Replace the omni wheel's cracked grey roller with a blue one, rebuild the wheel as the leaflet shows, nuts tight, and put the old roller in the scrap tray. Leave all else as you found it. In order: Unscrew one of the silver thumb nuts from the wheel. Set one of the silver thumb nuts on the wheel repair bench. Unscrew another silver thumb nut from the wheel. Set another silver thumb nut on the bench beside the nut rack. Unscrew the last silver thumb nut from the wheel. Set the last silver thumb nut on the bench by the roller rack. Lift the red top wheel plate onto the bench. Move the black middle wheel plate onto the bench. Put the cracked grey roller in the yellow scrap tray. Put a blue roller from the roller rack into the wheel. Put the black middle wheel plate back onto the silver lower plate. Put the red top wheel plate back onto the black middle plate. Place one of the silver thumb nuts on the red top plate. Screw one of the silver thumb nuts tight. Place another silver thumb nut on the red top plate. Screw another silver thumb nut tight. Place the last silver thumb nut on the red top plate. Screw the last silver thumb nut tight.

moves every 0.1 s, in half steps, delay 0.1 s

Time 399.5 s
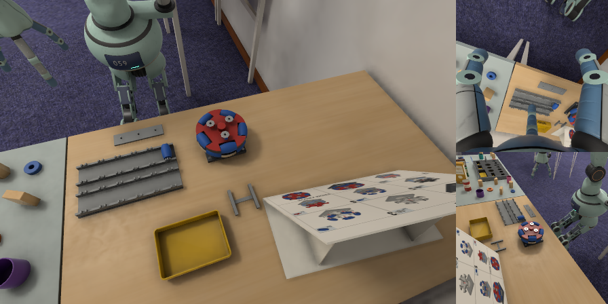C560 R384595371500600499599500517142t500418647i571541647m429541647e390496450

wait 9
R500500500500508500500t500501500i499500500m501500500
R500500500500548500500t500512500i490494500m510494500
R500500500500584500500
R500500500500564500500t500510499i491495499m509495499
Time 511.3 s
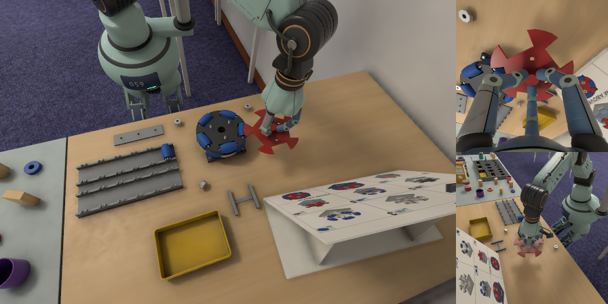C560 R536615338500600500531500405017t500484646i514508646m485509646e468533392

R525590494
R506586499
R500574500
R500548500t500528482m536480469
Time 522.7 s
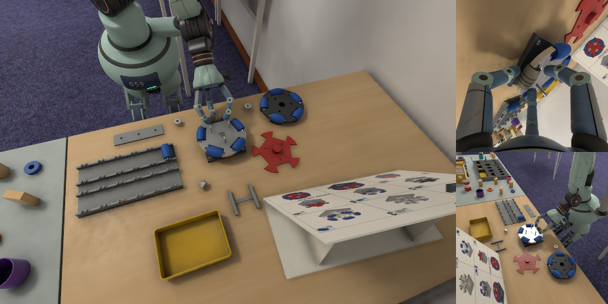C560 R496631360522571433523429433044t500471647i526515646m474515646e449507411

Rt500501499i496498500m504498500
Rt500500499i496498500m504498500
Ri496497500m504497500
Ri496497500m504497500
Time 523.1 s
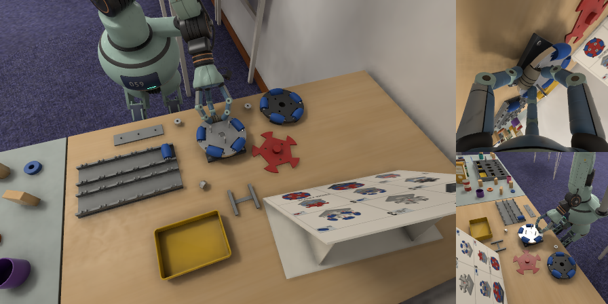C560 R496632360522571433523429433035t500473647i521513646m479513646e449507411

Ri500499500m500499500
Rt500505499i495497498m505497498
Rt500509497i490494495m510494495
Rt500512496i487492493m513492493
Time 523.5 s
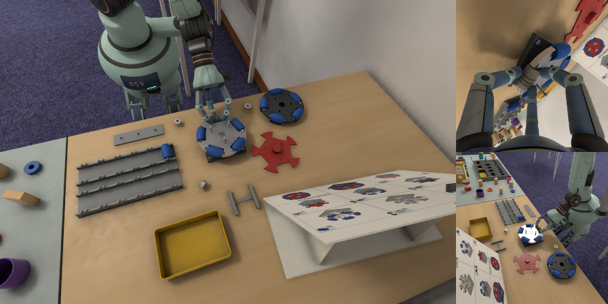C560 R496631360522571433522429433032t500473646i519511647m480512647e449507411

hold
Rt500512495i491492495m509492495
hold
Ri493492496m506492497
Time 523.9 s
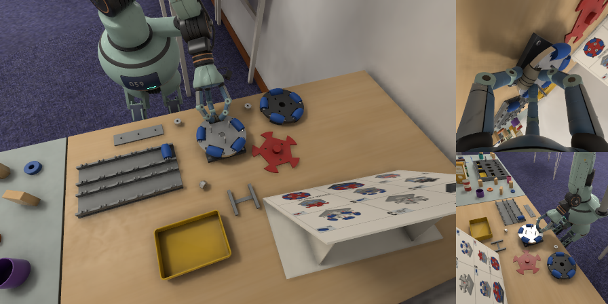C560 R496631360522571433523429433026t500474646i515511645m485511644e449507411

Ri493491496
hold
R500494500m506490496
R500486500
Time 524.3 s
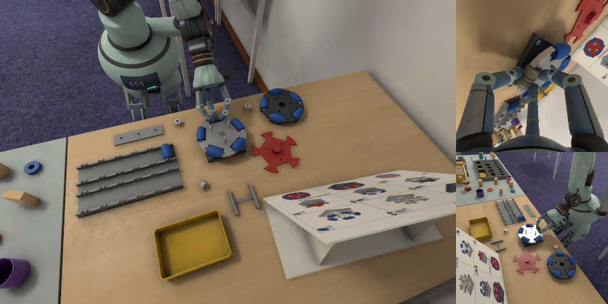C560 R496631360522571433523429433026t500475646i515511645m485511645e449507411

R500480500
R500480500i495491496m505491496
R499466486501502498500
R496448466505508497500
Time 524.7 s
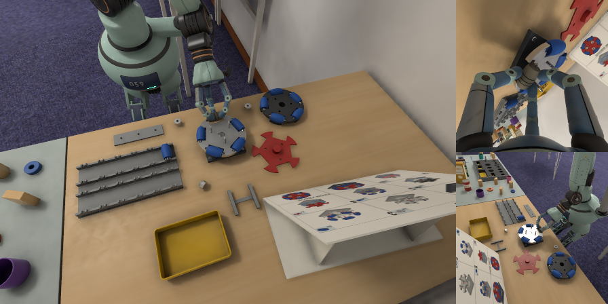C560 R496628360522571433523429433025t500474646i515510645m485510645e446505413

R488442437511516495500
R484450409517522492500i496491497
R483462389518528491500
R482472379520530491500
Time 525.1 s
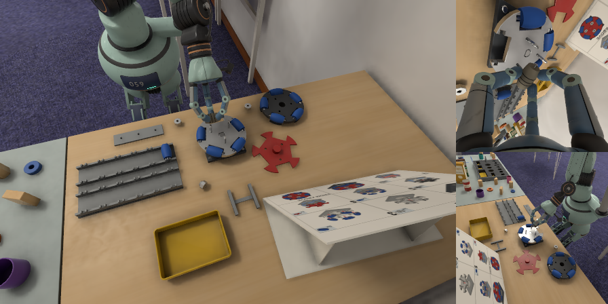C560 R493617347518575436512434426026t500473646i515509645m485509645e437501414

R480482377520532491500m504491497
R479486373518532491500
R479494375517534492500
R479500373517534494500
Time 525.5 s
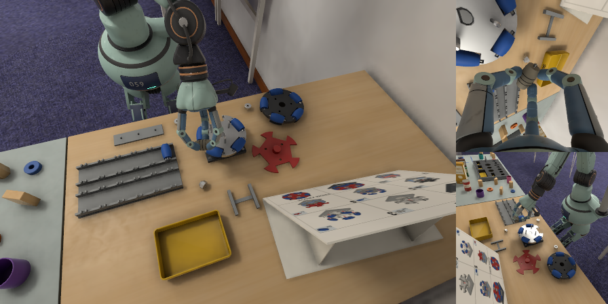C560 R489612320510583445490446417026t500473646i515509645m485509645e438506405

R479506375517534494500t500514495i497490497m503492497
R479512375515536494500
R480520377512536497500
R483528383510534498500
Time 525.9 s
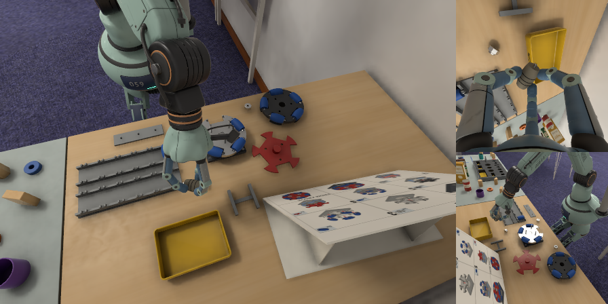C560 R484613293501589455465458416026t500473647i515509645m485509645e443520388

R486540401508528498500
R487554423506522499500
R493544454502514500500
R497520480
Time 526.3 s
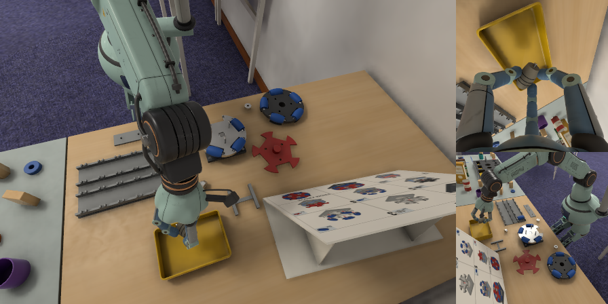C560 R480622272493593464447466422026t500473647i516509645m485509645e447544371

R501502496
hold
hold
R500514500
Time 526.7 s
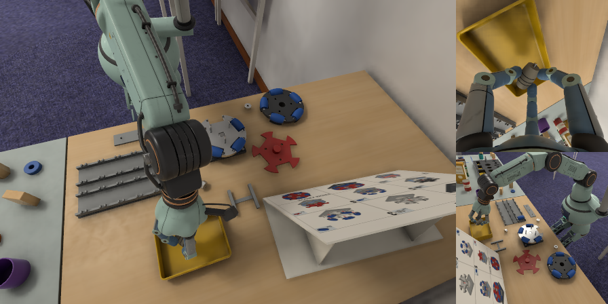C560 R480625270492593463445465424026t500473647i516509645m485509645e448549369

R498538499
R498548499
R500538498
R500524500
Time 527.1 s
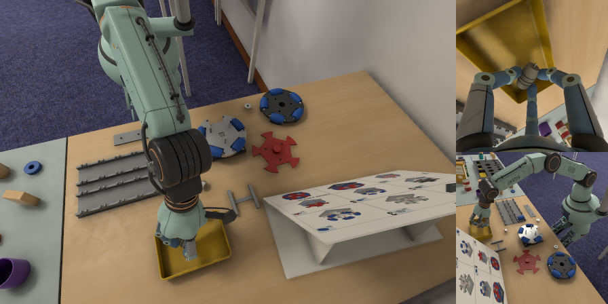C560 R480631269492593463445465424026t500473647i516509645m485509645e448551368

R500516500i496494497m503494498
R500508500t500507498i498496499m501496499
Rt500499500i501500500m499500500
Rt500497500i502501500m498501500
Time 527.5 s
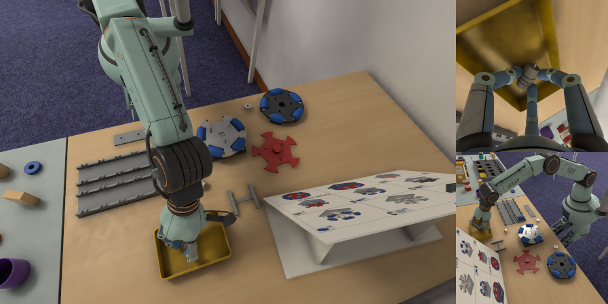C560 R480635269492593463445465424026t500473647i515509645m484509645e449553367

Rt500496500i504502500m496502500
Rt500497500i505502500m496502500
Rt500499500i507503501m494503501
Rt500502500i506503501m494503501
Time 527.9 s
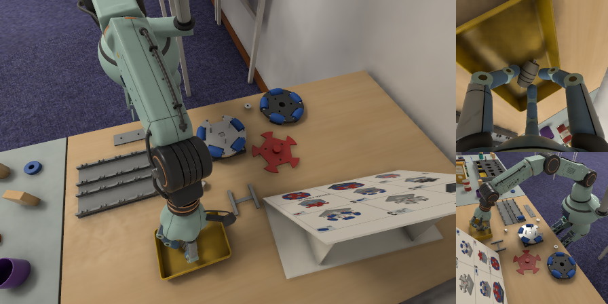C560 R480635269492593463445465424034t500468647i519511645m481511645e449553367

Ri505503501m495503501
hold
Rm498501501
Ri501501500
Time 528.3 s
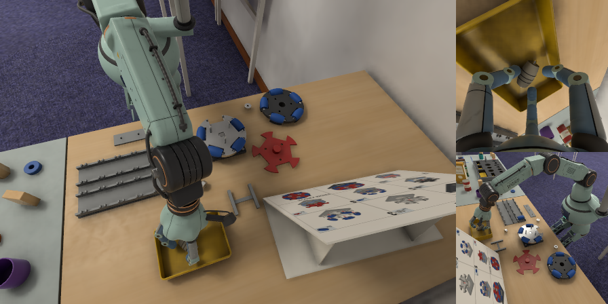C560 R480635269492593463445465424043t500470647i525514646m475515647e449553367

Rm499501500
hold
R500484500
R500460500
R495450520502506500500
R487454548506514499500
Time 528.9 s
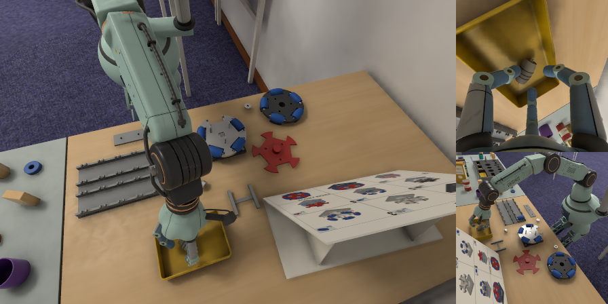C560 R480631269492593463445465424043t500470647i526515646m474515646e448551368

R480462577508522498500
R473474597510530500500
R469484607513534501500
R469492609513534501500
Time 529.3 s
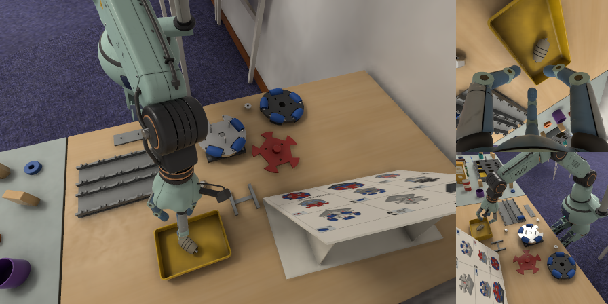C560 R476623284488594469434469432044t500470647i526515646m474515646e445534376

R470496611511534501500
R470500612511536503500
R470504612511536503500
R469510609510536506500
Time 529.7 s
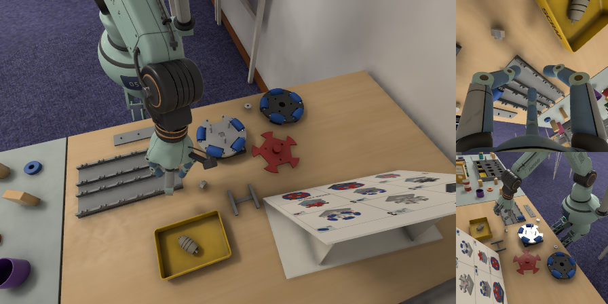C560 R469622308481596479419473449044t500470647i526515646m474515646e442520386

R471518600508532506500
R476528586507528504500
R484526560507520502500
R492512527
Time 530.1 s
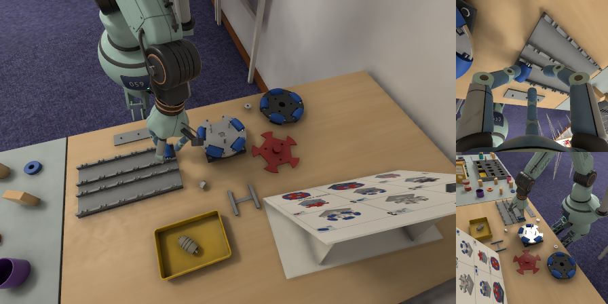C560 R463626329475596489409473467044t500470647i526515646m474515646e440514394

R498504507502502501500
hold
hold
R497510497
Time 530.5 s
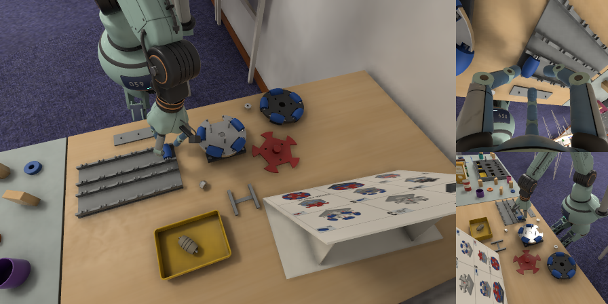C560 R462628333474596491409472470044t500470647i526515646m474515646e440513394

R493524496
R491534496
R491534496
R493526498
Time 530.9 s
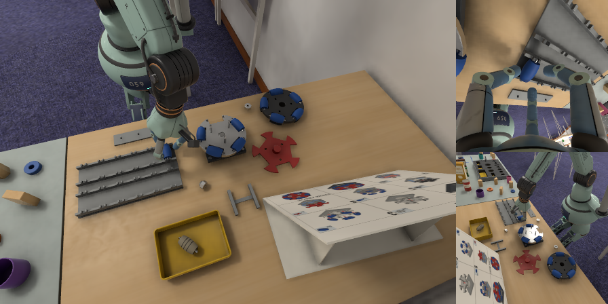C560 R460633332474596492409472470044t500470647i526515646m474515646e441516391

R496516499t500502499i499500500
R496508499t500506499i496498500m504498500
Rt500506500
R500502500i496498500m504498500
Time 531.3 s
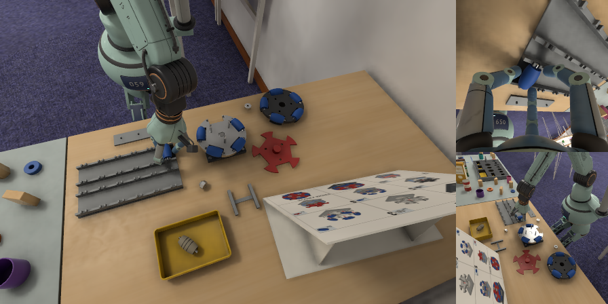C560 R459636332474596492409472470041t500473646i525514646m475515646e441517390

Rt500499500i496497500m504497500
Ri496497500
Ri496497500m499500500
Ri496497500
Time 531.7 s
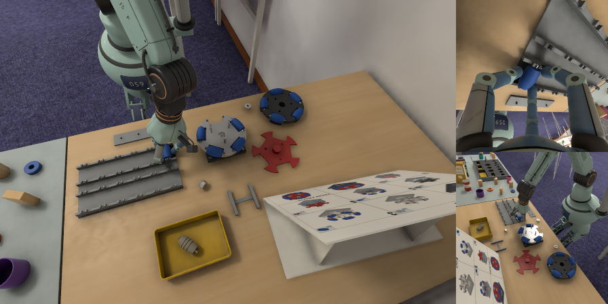C560 R459636332474596491409472470035t500473647i521513647m479513647e441517390

Rt500502499i499499499m501499499
Rt500506498i495496497m508495497
Rt500510496i490493494m513492495
Rt500511496i487491493m514492494
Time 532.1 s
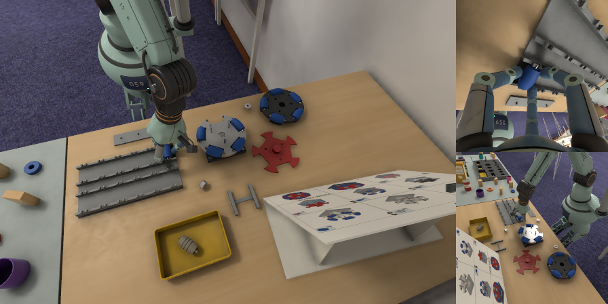C560 R459636332474596492409472470032t500474646i519512646m480512646e441517390

Rt500511496i488492494m511492495
Ri490492495
Ri492492496m508492496
Rt500512496
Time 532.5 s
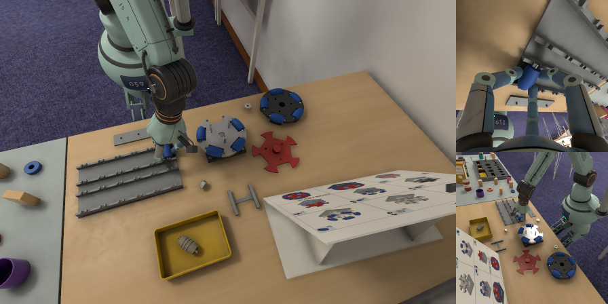C560 R459636332474596492409472470027t500474646i515511645m484511645e441517390

hold
hold
R500494500
R500484500i493491495m507491495
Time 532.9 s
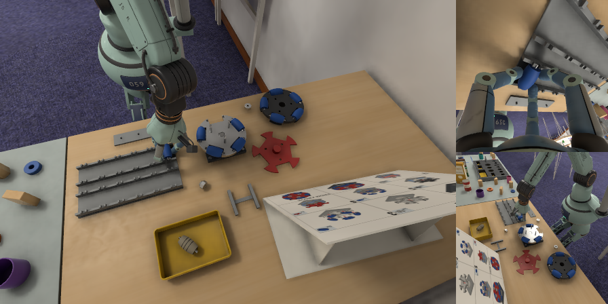C560 R459636332474596492409472470027t500475646i516511645m484511645e441517390

R505464503500494498500
R511442510497484497500
R522434521495468495500
R536438530492452494500t500512495i494492496
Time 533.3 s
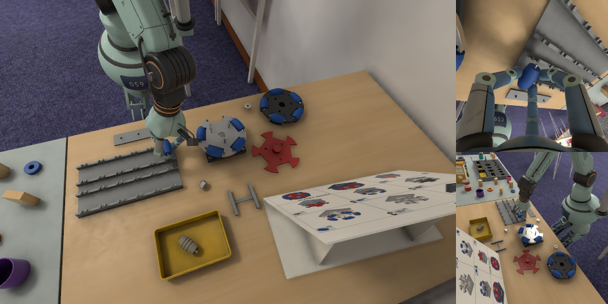C560 R460629333476596489410473466027t500474647i516510645m484510645e439513394

R544452536490442492500
R546466538486440495500
R546476538485440498500i494492497m506491496
R546484538483440498500
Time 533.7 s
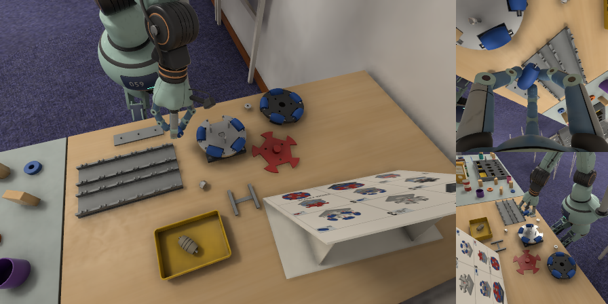C560 R469618340487596473429472435027t500474647i516510645m484510645e434503407

R545492538480440501500
R545496540479440505500
R545500538477444508500
R546506536473446509500
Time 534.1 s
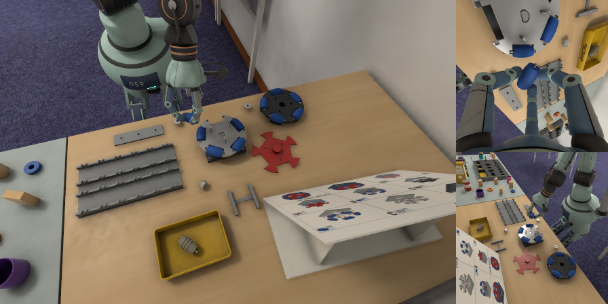C560 R481615349503589455469458415027t500473647i516510645m483510645e431499417

R546514538472446511500i495491497m505492497
R546520538470446514500
R542534535471452515500
R536548530473458515500
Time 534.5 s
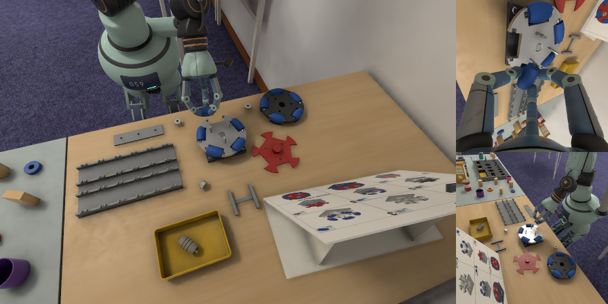C560 R491619356515579441507439421027t500473647i516509646m483510645e437500417

R528544520482472509500
R512520507492488502500
hold
hold
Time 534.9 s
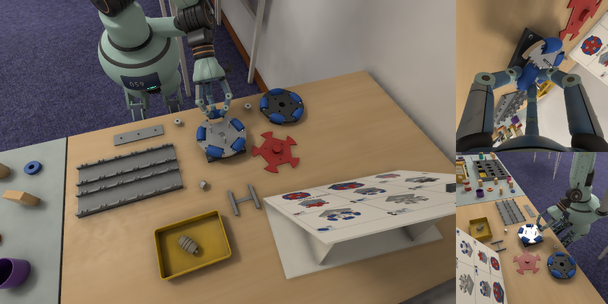C560 R496626360521573435523432431027t500473647i516509646m483510645e444503414

R500500500t500514494i496491496m504492497
R501508498
R500516498501502498500
R500518498
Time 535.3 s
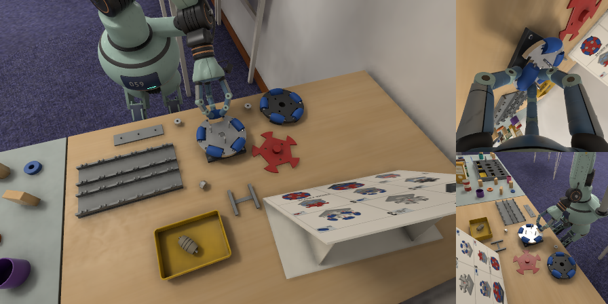C560 R496626360521573435523432431027t500473647i516509645m483510645e444504414

R500516500
R500514500
R500510500i496492497m503491497
R500506500
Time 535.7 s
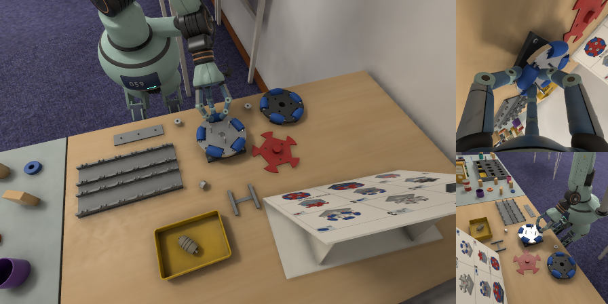C560 R496630360522573436522432430027t500473647i516509645m483510645e447506412

R500504500t500510496i496494498m503494498
Rt500504499i499498499m501498499
Rt500499500i501500500m499501500
Rt500497500i503501500m497502500
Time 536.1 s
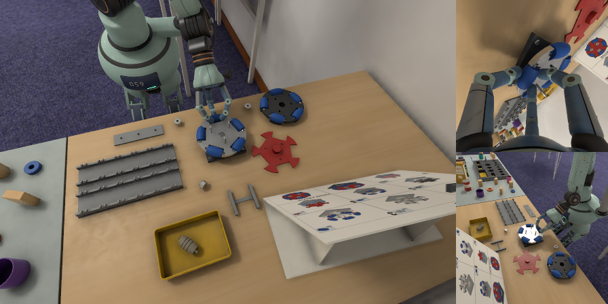C560 R496631359522573435522432430028t500473647i516509646m483510645e448506411

Rt500495500i505502500m496502500
Rt500495500i510505501m492504501
Rt500498500i508505501m493504501
Rt500501500
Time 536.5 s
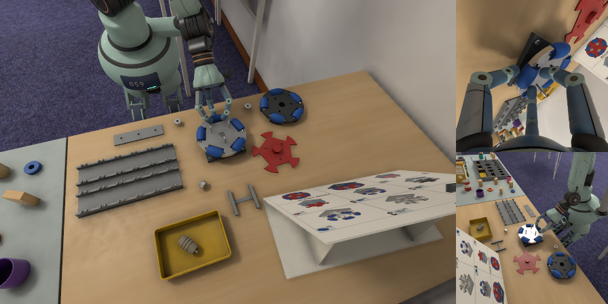C560 R496631359522573435522432430038t500467647i521512646m479512645e448506411

hold
hold
R496484516
R490464527500500502500t500495499i506503500m494503500
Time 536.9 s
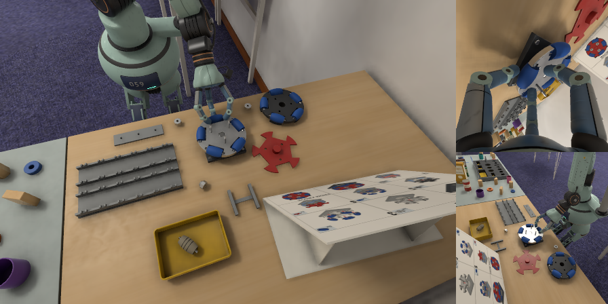C560 R496631360522573436522432430045t500468647i526515646m474515646e448506411

R494442516507500504500t500484499i515509500m485509500
R499430496516502506500t500484500
R509440477525502508500m490506500
R516460465529500509500
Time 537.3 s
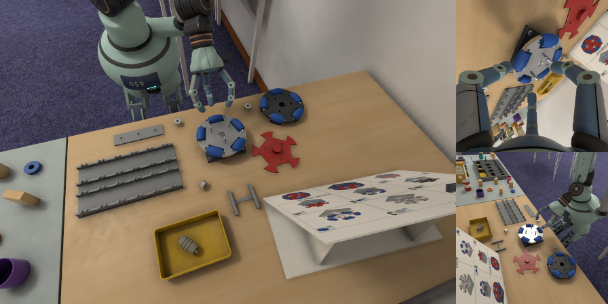C560 R494618362519579441524438425075t500454646i539523647m461522646e437500418

R522468457531500509500t500499500
R522472455532500511500
R524482447538500511500
R530492437545498514500
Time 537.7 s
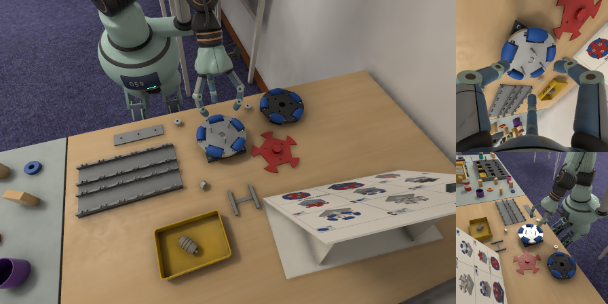C560 R498612353512591460527459413080t500452647i541524646m459524646e435500417

R536502429549498515500
R536524429547498513500
R532534437540498511500
R518524463522498505500
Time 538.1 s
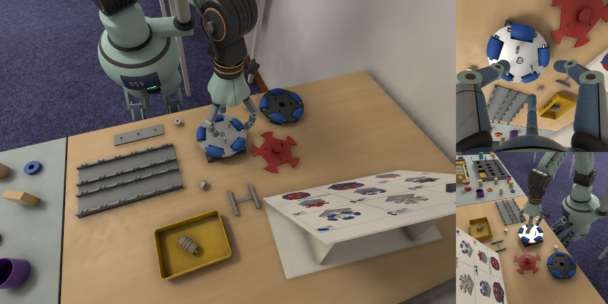C560 R505614339502600494531494405080t500452647i541524646m459524646e447512401

R505508488506500500500
hold
hold
R533498525498514500500
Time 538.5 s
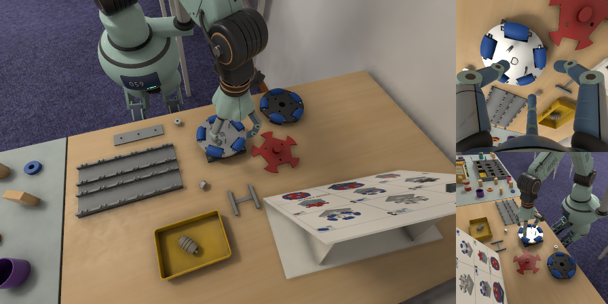C560 R506616337500600500531500405080t500452647i541524646m459524646e452519394

R564498552496528501500
R585500568497534503500
R590504571496538501500
R590508571496540501500
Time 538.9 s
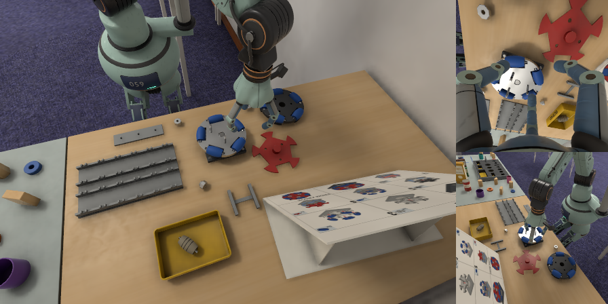C560 R520616348499600498511498401080t500452647i541524646m459524646e457520397

R590512572496542501500
R587520569494542500500
R582532566494544500500
R562550549496538499500
